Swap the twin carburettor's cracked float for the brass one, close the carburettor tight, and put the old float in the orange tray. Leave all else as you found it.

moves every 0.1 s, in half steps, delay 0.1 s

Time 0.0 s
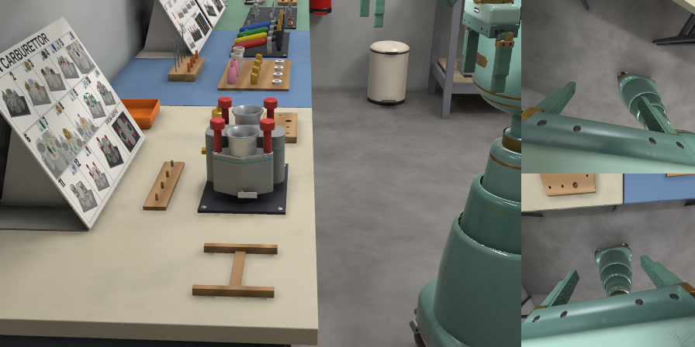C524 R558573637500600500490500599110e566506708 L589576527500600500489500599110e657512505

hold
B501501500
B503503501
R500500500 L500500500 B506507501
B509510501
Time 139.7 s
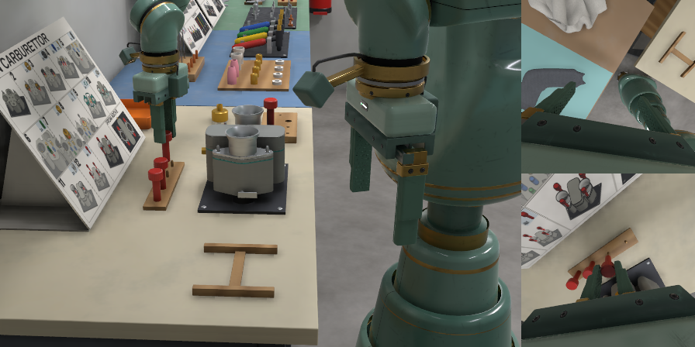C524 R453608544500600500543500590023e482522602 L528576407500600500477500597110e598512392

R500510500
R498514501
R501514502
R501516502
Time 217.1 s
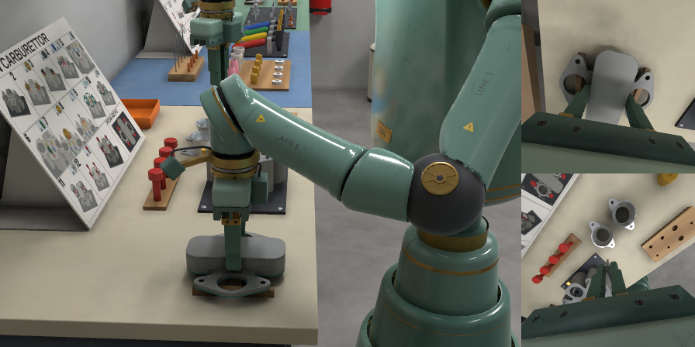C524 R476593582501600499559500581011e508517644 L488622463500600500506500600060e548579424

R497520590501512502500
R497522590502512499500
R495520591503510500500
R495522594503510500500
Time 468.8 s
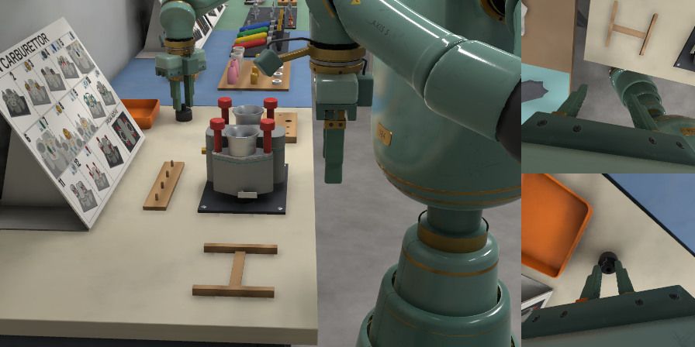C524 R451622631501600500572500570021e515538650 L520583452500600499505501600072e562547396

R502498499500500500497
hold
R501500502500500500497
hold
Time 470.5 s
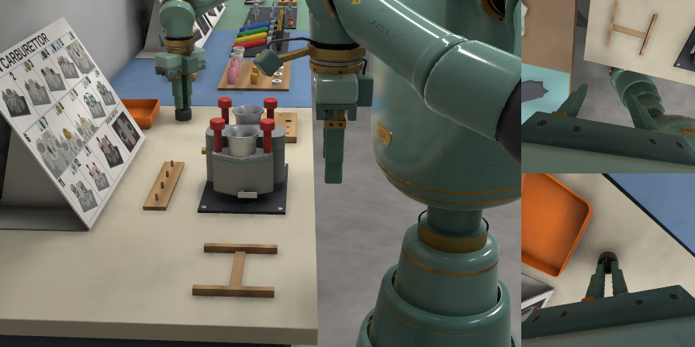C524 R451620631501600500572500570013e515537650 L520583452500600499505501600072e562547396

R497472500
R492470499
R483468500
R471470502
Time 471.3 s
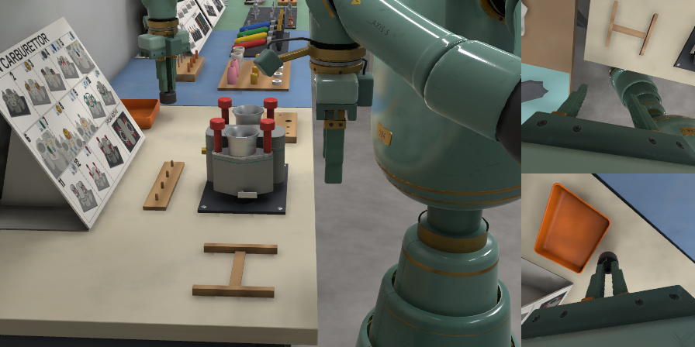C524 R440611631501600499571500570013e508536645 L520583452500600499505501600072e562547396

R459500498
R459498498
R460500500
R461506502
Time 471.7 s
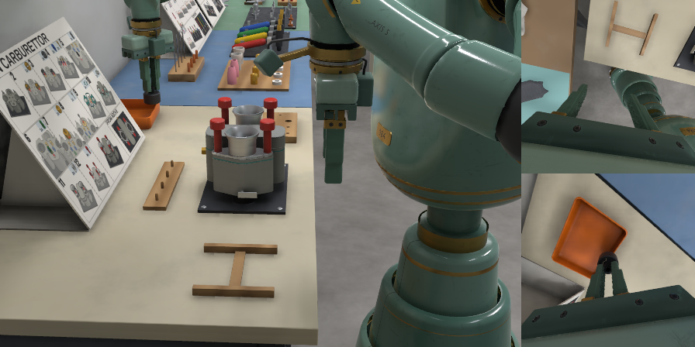C524 R431611631501600499571500570013e500537638 L520583452500600499506501600072e562547396

R461514502
R467524500
R474530499
R483530500
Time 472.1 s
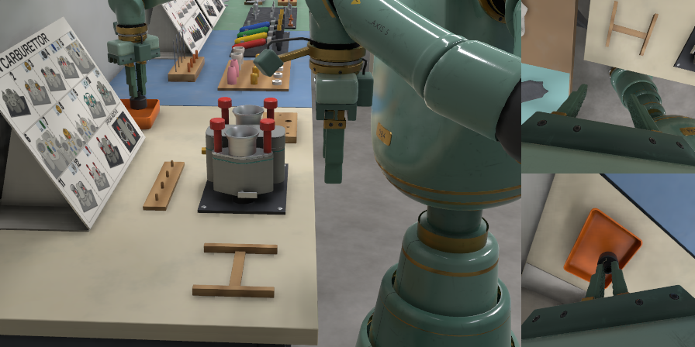C524 R424616631501600499572500570013e493542627 L520583452500600499505501600072e562547396

R492528499
R497522500501500502500
R500514500
R500508500
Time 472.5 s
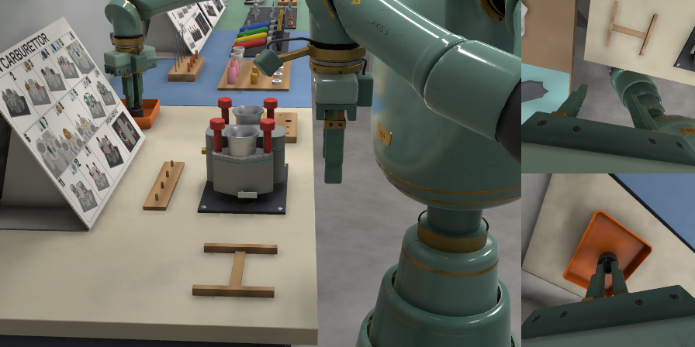C524 R423621631501600500572500570013e491545623 L520583452500600499506501600072e562547396

hold
hold
hold
R500504500500500500521
hold
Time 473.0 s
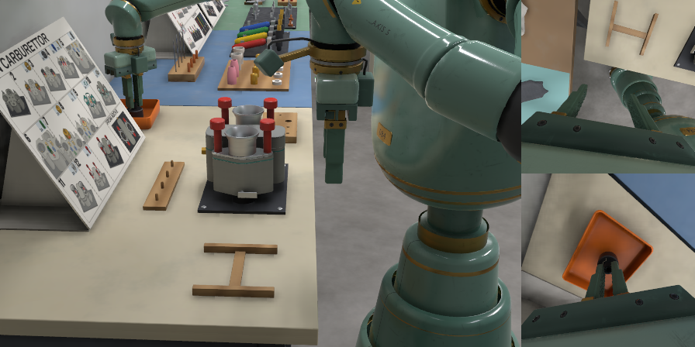C524 R423621631500600500571500570028e491545622 L520583452500600499505501600072e562547396

hold
hold
R503492500
R501482502
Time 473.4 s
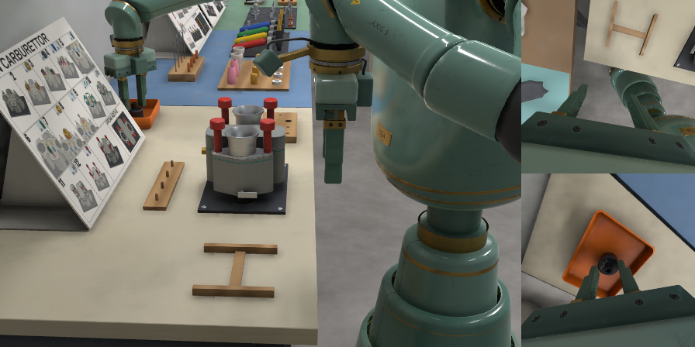C524 R423621631500600500571500570034e491545623 L520583452500600499505501600072e562547396

R500470500
R501460502500500500505
R508448501500500500510
R523438500
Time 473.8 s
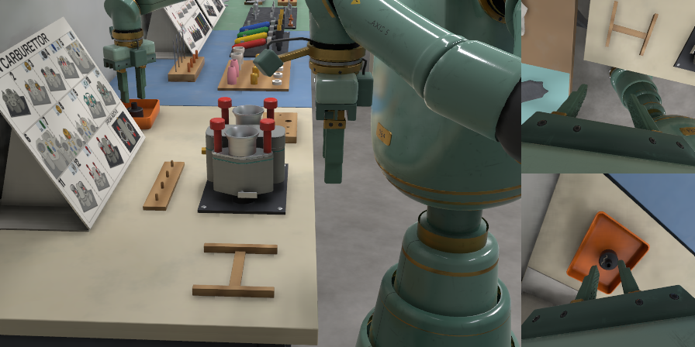C524 R423614631500600500572500570044e493540628 L520583452500600499505501600072e562547396

R537438500500500500508
R547448500
R552456499499500498506
R553458498
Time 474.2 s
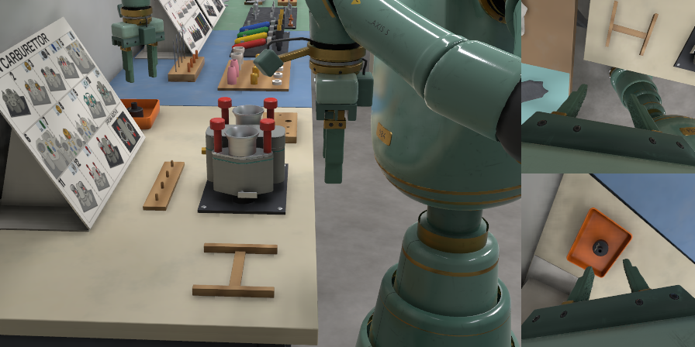C524 R431602631500600500572500570058e503533641 L520583452500600499505501600072e562547396

R558460497499500498505
R563464498
R566470498499500498504
R570474497
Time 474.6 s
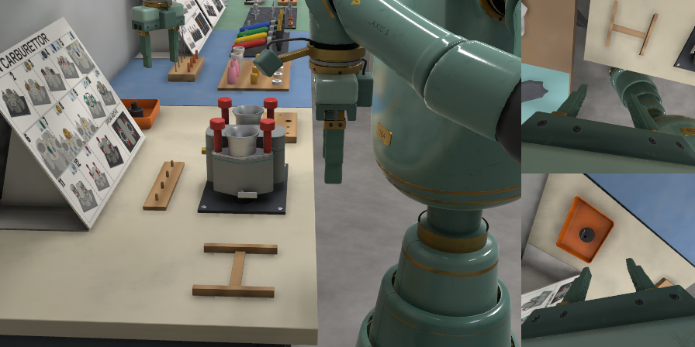C524 R444594630500600500572500570067e514529651 L520583452500600499505501600072e562547396

R569478496
R562484496
R548490497499500498503
R536494498
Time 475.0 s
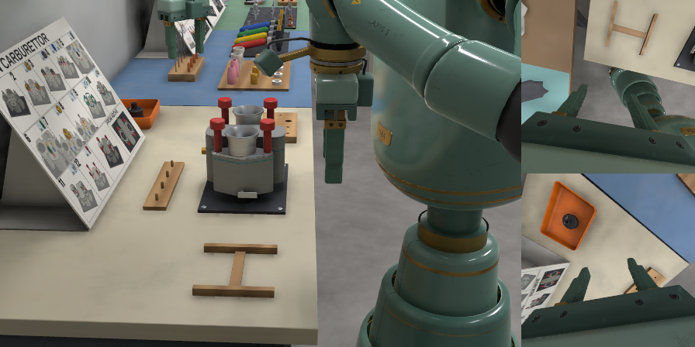C524 R457590629500600500572500570070e525529657 L520583452500600499505501600072e562547396

R523496500
R510498500
R502500499500500500500
hold
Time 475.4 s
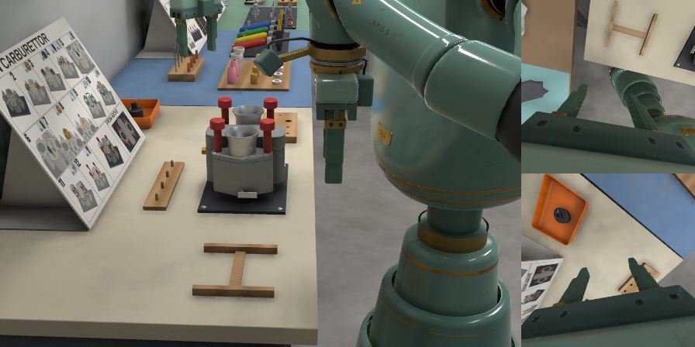C524 R461589629500600500572500570070e528529658 L520583452500600499505501600072e562547396

hold
hold
hold
hold
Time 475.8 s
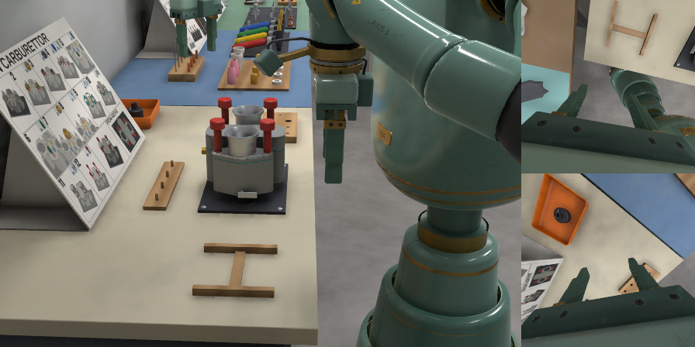C524 R461589629500600500572500570070e528529658 L520583452500600499506501600072e562547396

hold
hold
hold
hold
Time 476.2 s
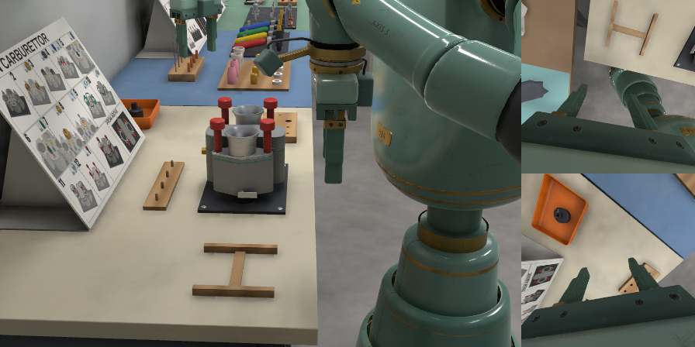C524 R461589629500600500572500570070e528529658 L520583452500600499505501600072e562547396

done
